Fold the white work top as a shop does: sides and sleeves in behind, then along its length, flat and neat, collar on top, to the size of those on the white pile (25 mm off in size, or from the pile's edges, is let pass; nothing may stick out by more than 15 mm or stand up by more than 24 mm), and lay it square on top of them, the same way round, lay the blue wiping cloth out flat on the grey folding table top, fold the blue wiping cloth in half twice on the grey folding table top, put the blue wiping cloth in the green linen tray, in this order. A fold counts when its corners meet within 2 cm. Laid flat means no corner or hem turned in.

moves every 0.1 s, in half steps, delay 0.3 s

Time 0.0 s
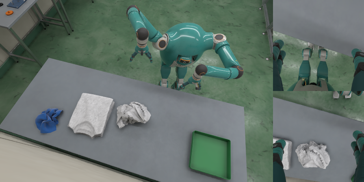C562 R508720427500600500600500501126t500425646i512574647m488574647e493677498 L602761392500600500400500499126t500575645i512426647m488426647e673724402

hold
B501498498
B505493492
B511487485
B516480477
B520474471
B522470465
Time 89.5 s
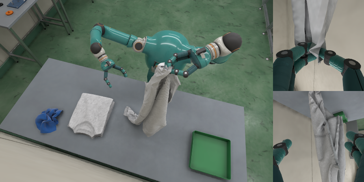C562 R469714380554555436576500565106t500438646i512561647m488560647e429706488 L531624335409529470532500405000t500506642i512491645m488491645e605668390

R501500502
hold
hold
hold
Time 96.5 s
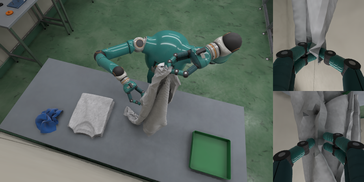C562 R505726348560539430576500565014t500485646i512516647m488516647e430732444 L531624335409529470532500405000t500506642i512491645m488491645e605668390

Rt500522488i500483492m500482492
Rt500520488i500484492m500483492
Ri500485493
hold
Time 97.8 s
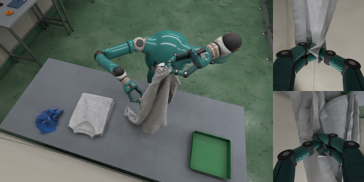C562 R505726348560539430576500565000t500496642i512506644m488509645e430732444 L531624335409529470532500405000t500506642i512491645m488491645e605668390

R494488502496500505500 L511502498495500496500
R486474505493500512500 L520504494487500492500
R480458506490500521500 L533506492481500486500
R476448507487500528500 L539508490476500482500
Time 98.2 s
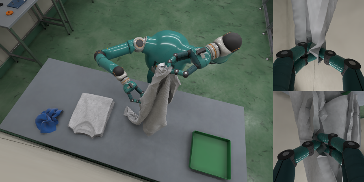C562 R505725348560539430576501565000t500496642i512506644m488509645e430732444 L531624335409529470532500405000t500506642i512490645m488491645e605668390

R471442507486502529500 L544508490473498482500
R471442507486502529500 L544510487471498481500
R471442507487500531500 L544512487472500480500
R471444507487500531500 L543510488473500482500
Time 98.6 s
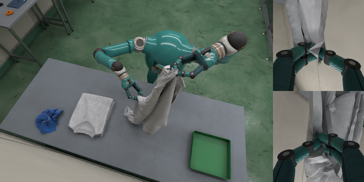C562 R500716349553542426575518564000t500496642i512506644m488509645e430727445 L538626333413534465531482407000t500506642i512490645m488491645e609668390

R471444507486502529500 L543510488473498482500
R473444506486502529500 L544510487473498482500
R472442505486500529500 L543510488473500482500m500516493
R473440503486500529500 L543512488472500480500
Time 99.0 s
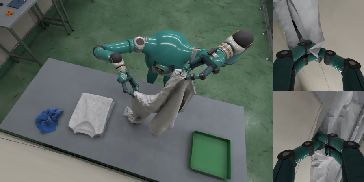C562 R494704350543545421568541561000t500496642i512506644m488509644e430719446 L548628330418538456528459413000t500506642i512490645m488491645e617670387

R476438500487502531500 L539512486472498480500
R479436497487502531500 L533512485473498482500i500519492
R482432495486502529500 L530514484473500482500
R486430493486500529500 L526514485473500482500m500516492
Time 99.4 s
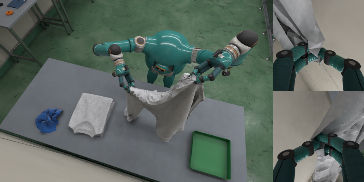C562 R487691351533544416557561555000t500496642i512505644m488508644e432713445 L557631327424539448521439424000t500506642i512490645m488492645e625672385

R489428491484500530500m500483492e522460483 L525514483472498483500i500519491
R489428491484502530500 L522516483471498481500
R489428491486502529500 L522516483472500480500
R488428489486502529500t500518489 L522516483473500482500
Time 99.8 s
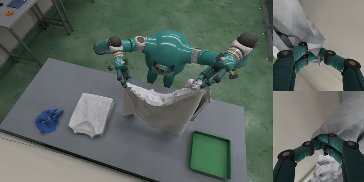C562 R484677349523541412542577547000t500496642i512505644m488508644e436706441 L564634323430538439512422438000t500506642i512491646m488492645e632675384

R488428489486500529500 L524516482473498482500
R489426491487500531500 L524516482473498482500
R489426491485502532500 L522514483473500482500
R489428491486502529500 L522514483473500482500
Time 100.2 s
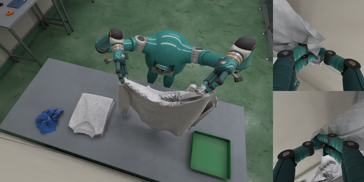C562 R481661347514536408524589538000t500496642i512505644m488508644e441698438 L569637319436534431501410456000t500506642i512491646m488492645e639679382

R489442491488502522500 L519512485477498484500
R493458493491500516500 L512510489483498490500
R495478496494500509500 L507504496491500494500
hold
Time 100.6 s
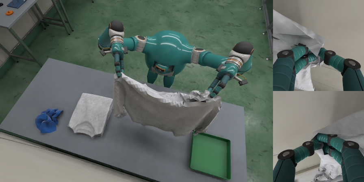C562 R478645344506529404504596529000t500496642i512505644m488508644e447690435 L574641315440528425488404474000t500506642i512491646m488492644e646684382

hold
hold
hold
hold
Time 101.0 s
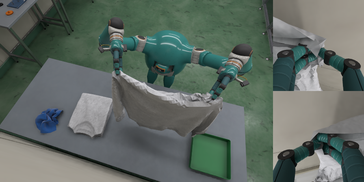C562 R477641343505526404498597526000t500496642i512505644m488508644e450688434 L575641314442526423484403479000t500506642i512491646m488492644e648685382

hold
hold
hold
hold
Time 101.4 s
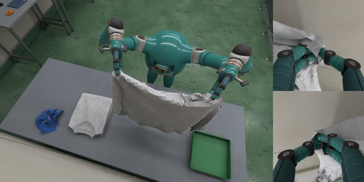C562 R477641343505526404498597526000t500496642i512505644m488508644e450688434 L575641314442526423484403479000t500506642i512491646m488492644e648685382

hold
hold
hold
hold
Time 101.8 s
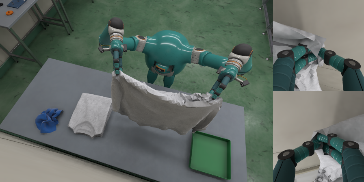C562 R477642343505526404499597526000t500496642i512505644m488508644e450688434 L575641314442526423484403479000t500506642i512491646m488492644e648685382

hold
hold
hold
hold
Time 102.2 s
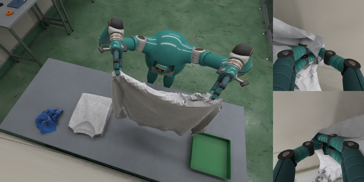C562 R477642343505526404499597526000t500496642i512505644m488508644e450688434 L575641314442526423484403479000t500506642i512491646m488492644e648685382

hold
hold
hold
hold
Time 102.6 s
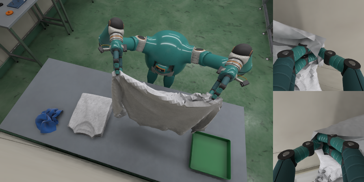C562 R477642343505526404499597526000t500496642i512505644m488508644e450688434 L575641314442526423484403479000t500506642i512491646m488492644e648685382

hold
hold
hold
hold
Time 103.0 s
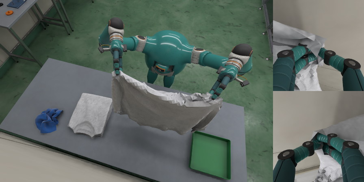C562 R477642343505526404499597526000t500496642i512505644m488508644e450688434 L575641314442526423484403479000t500506642i512491646m488492644e648685382

hold
hold
hold
hold
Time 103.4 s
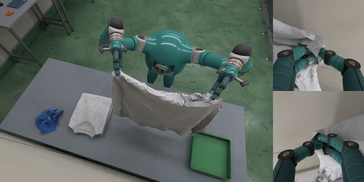C562 R477641343505526404499597526000t500496642i512505644m488508644e450688434 L575641314442526423484403479000t500506642i512491646m488492644e648685382

hold
hold
hold
hold
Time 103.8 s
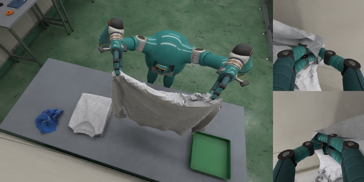C562 R477642343505526404499597526000t500496642i512505644m488508644e450688434 L575641314442526423484403479000t500506642i512491646m488492644e648685382

hold
hold
hold
hold
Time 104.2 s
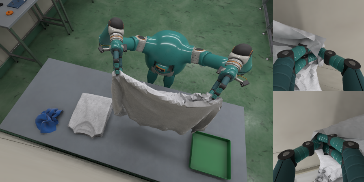C562 R477642343505526404499597526000t500496642i512505644m488508644e450688434 L575641314442526423484403479000t500506642i512491646m488492644e648685382

hold
hold
hold
hold
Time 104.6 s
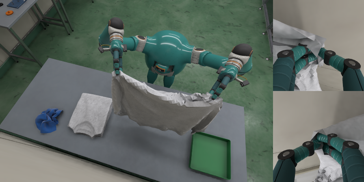C562 R477642343505526404499597526000t500496642i512505644m488508644e450688434 L575641314442526423484403479000t500506642i512491646m488492644e648685382

hold
hold
hold
hold
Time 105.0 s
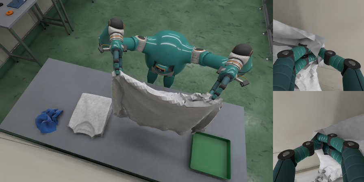C562 R477642343505526404499597526000t500496642i512505644m488508644e450688434 L575641314442526423484403479000t500506642i512491646m488492644e648685382

hold
hold
hold
hold
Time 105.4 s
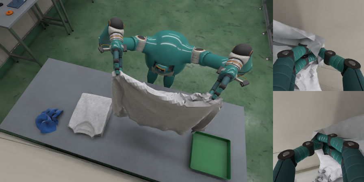C562 R477642343505526404499597526000t500496642i512505644m488508644e450688434 L575641314442526423484403479000t500506642i512491646m488492644e648685382

hold
hold
hold
hold
hold
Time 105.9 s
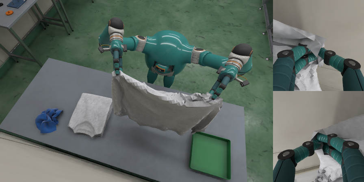C562 R477641343505526404499597526000t500496642i512505644m488508644e450688434 L575641314442526423484403479000t500506642i512491646m488492644e648685382

hold
hold
hold
hold
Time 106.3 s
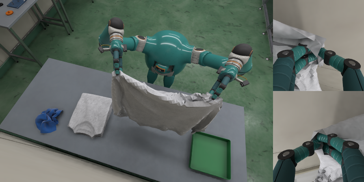C562 R477641343505526404499597526000t500496642i512505644m488508644e450688434 L575641314442526423484403479000t500506642i512491646m488492644e648685382

hold
hold
hold
hold
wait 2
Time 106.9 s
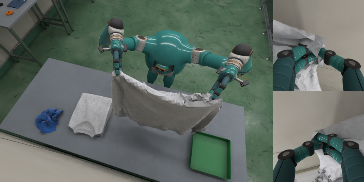C562 R477642343505526404499597526000t500496642i512505644m488508644e450688434 L575641314442526423484403479000t500506642i512491646m488492644e648685382

hold
hold
hold
hold
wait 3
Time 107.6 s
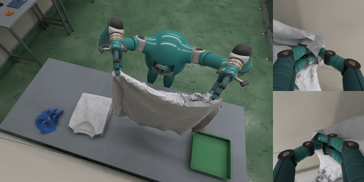C562 R477642343505526404499597526000t500496642i512505644m488508644e450688434 L575641314442526423484403479000t500506642i512491646m488492644e648685382

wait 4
R507496500501500494500 L498514504505500504500
R514492500505500487500 L496530505513500508500
R522488500509500477500 L494550506521500510500
R528484498510498472500 L491562508527500511500
R529482500510498469500 L491570508531500513500
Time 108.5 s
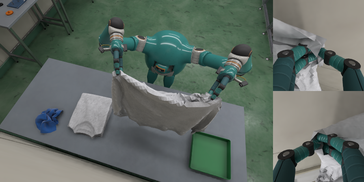C562 R478641343505527404501596527000t500496642i512505644m488508644e450688434 L574644314441527424486404477000t500506642i512491646m488492644e649686382

R529482500513498469500 L491570508531500513500
R529482500513500469500 L490570509529500514500
R529484500512500468500 L491568508529500514500
R528484498510498469500 L491568508531500513500
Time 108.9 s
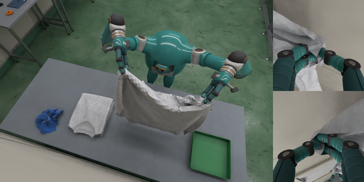C562 R484638343513533406521591535000t500496642i512505644m488508645e456684431 L573657316438536430495409458000t500506642i512492646m488492644e652690381

R528482498510498469500 L490568509531500513500t500482490
R529482500512500468500 L487568509529500514500
R528484498512500468500 L487566509529500514500e519520504
R529486497512498468500 L483564511532500515500
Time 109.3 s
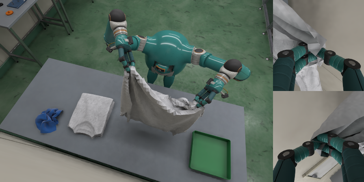C562 R490635343522537410541581543000t500496642i512505644m488508645e463679428 L570672318434543438505421439000t500506642i512492646m488492644e657696380

R529486497511498471500 L478562515531500513500
R529486497511500471500 L474560515529500514500t500482490
R529488497512500468500 L471558517529500514500
R530488494512498468500 L467556520531500513500
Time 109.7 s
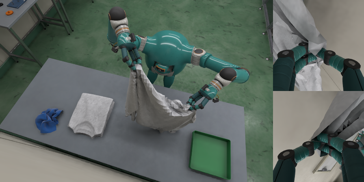C562 R497632343532539414558564551000t500496642i512505644m488509645e470675427 L567687320429548448513437423000t500506642i512492646m488492645e661701380

R530488494510498469500 L466554518531500513500
R530490494510500469500 L465554516529500514500
R530490494512500468500 L465554516529500514500
R530490494512498468500 L466554518529500514500m500517492
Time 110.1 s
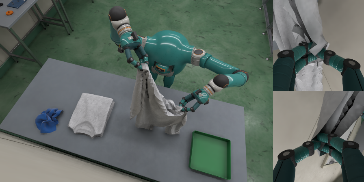C562 R504629342542539418570544556000t500496642i512505644m488509645e477672426 L560699324424551459519457412000t500506642i512492646m488492645e662705379

R530490494512498468500 L467554520530500516500
R527492494512500468500 L469550518530500516500e498520494
R524492496511500471500e512500497 L473546513528500513500m500516492
R518492498507498478500 L481536511520500508500t500488494i500512494m500511495
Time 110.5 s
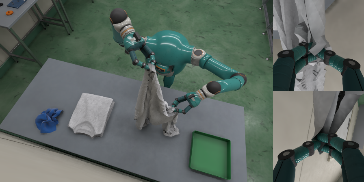C562 R510627341551535422577521560000t500496642i512505644m488509645e481670425 L552711328419550470523479405000t500506642i512492646m488492645e661710377

R513490498504498488500 L486526512512500507500t500501500i500501498m500501499
R508500497 L494520509t500518504i500485501m500485502
R506498501499500498500 L503510505t500512504i500492501m500493502
L511504505t500518502i500485501m500486501
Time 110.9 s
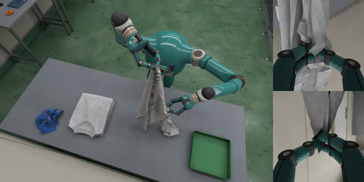C562 R515625340558530424579502561000t500496642i512505644m488509645e484670425 L547720331415547478524499403000t500506642i512492646m488491645e661714376

L519500504t500505500i500495500m500496500
L536492507502500499500t500510500i500489500m500489500
L554486509502500496500t500503500i500496500m500496500
L568482512501498494500t500511500i500489500m500489500
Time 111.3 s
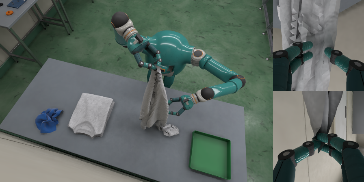C562 R516625339558530425579501561000t500496642i512505644m488509645e485670424 L548722333414547479524500403026t500523646i512479646m488480647e662715376

L578478512501498494500t500504500i500497500m500496500
L583476512501498494500t500510500i500490500m500489500
L583474512501498494500t500503500i500496500m500496500
L584476513503498493500t500510500i500489500m500489500
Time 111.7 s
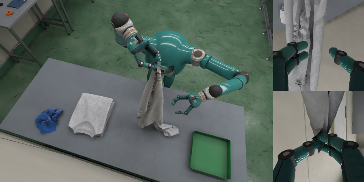C562 R516625339558530425579501561000t500496642i512505644m488509645e484670424 L560719335416549478525500403044t500531646i512470647m488471647e669714382

L581476513503498493500t500503500i500496500m500496500
L567480510t500510500i500490500m500490500
L548486506501500497500t500516500i500484500m500484500
L524494503501500497500t500520500i500480500m500480500
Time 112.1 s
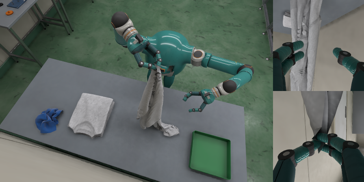C562 R516625339558530425579501561000t500496642i512505644m488509645e484670424 L578714338418553477527500404060t500539646i512462647m488462647e679711394

Lt500515500
L500500500
hold
hold
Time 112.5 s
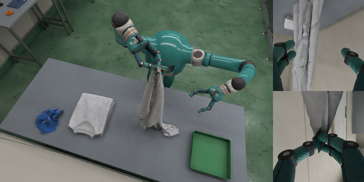C562 R516625339558530425579501561000t500496642i512505644m488509645e484670424 L587711339419555477527500404096t500557646i512444647m488444647e683709401

Li500499500
R501498502
hold
hold
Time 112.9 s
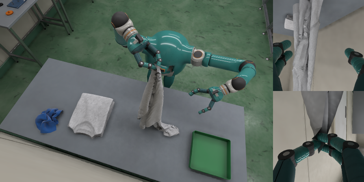C562 R516625339558530425579501561000t500496642i512505644m488509645e484670424 L587711339419555477527500404105t500562646i512440647m488440647e683709401

hold
hold
hold
hold
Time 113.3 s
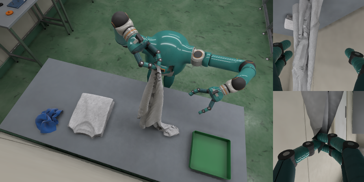C562 R516625340558530425579501561000t500496642i512505644m488509645e485670424 L587711339420555477527500404105t500562646i512439647m488440647e683709401

hold
hold
hold
hold
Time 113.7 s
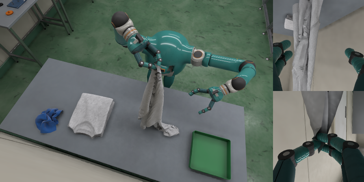C562 R516625340558530425579501561000t500496642i512505644m488509645e485670424 L587711339419555477527500404105t500562646i512439647m488440647e683709401

hold
hold
hold
hold
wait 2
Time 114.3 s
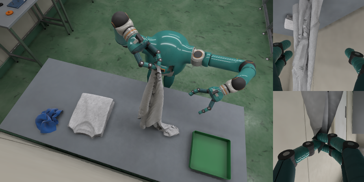C562 R516625340558530425579501561000t500496642i512505644m488509645e485670424 L587711339419555477527500404105t500562646i512439647m488440647e683709400

hold
hold
L484504506498496501500t500499500
L467510512498492504500t500494501i500504501m500504501
L447518521497488507500t500497500i500503500m500503500
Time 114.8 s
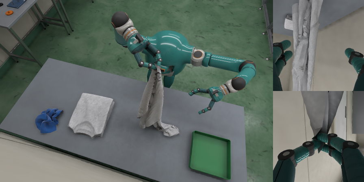C562 R516625340558530425579501561000t500496642i512505644m488509645e485670424 L587711339420555477527500404105t500562646i512439647m488440647e683709400

L434524523497484507500t500492500i500508500m500508500
L426524526497482507500t500499500i500501500m500501500
L427524528496482508500t500491501i500507501m500506501
L428524529496482508500t500498499i500506499m500505499
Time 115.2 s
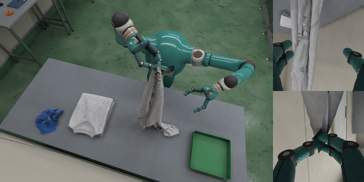C562 R516625340558530425579501561000t500496642i512505644m488509645e485670424 L579714342420552471534500406098t500558646i512442647m488443647e683709400

L428524529496482508500t500492499i500510499m500510499e466500457
L429524526497482509500t500493499i500510499m500510499
R500500500 L427524525497482509500t500493500i500512500m500512500
L427524525496482508500t500494500i500505500m500505500
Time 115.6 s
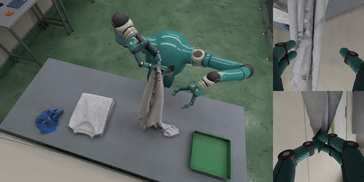C562 R516625340558530425579501561000t500496642i512505644m488509645e485670424 L563719347422547459546499411084t500551646i512450647m488450647e679710394

L429522524496482508500t500494500i500505500m500505500
L441518520497486507500t500493500i500505500m500505500
L458512516497490507500t500496500
L480506509498494504500t500495500i500505500m500505500e468502481
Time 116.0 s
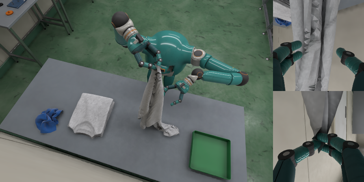C562 R516625339558530425579501561000t500496642i512505644m488509645e484670424 L547725352425541448557499418066t500543646i512460646m488460647e667712381

L494502502i500502500m500503500
Lt500487498i500509499m500509499
Lt500496500i500503500m500503500
Lt500501500i500499500m500499500
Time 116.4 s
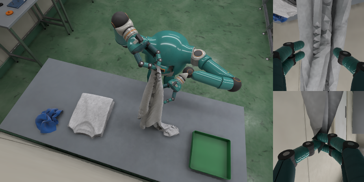C562 R516625339558530425579501561000t500496642i512505644m488509645e485670424 L539727355428538442563500422054t500537646i512466647m488466647e654715371

hold
hold
hold
hold
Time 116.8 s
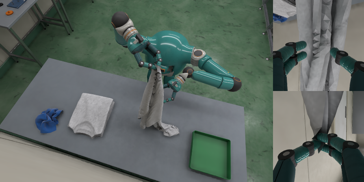C562 R516625340558530425579501561000t500496642i512505644m488509645e485670424 L539727355428538442562500422047t500532645i512468646m488469646e654715372

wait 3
L495502496t500499500i500501500m500501500
L492504491t500493499i500505500m500505500
L486506486t500495500
L480508482t500496500i500505500m500505500
L479510480t500497500i500505500m500504500
L479512480t500493499i500505499m500505499
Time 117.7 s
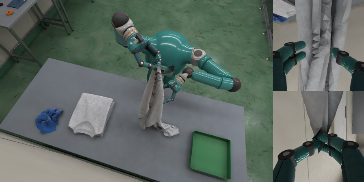C562 R516625340558530425579501561000t500496642i512505644m488509645e485670424 L539727354428538442563500422046t500532645i512468646m488469646e653715371

L478512481t500499500i500502500m500502500
L476512482t500493498i500505499m500506499
L483510485t500502501i500500501m500499501
L489506491e491500497
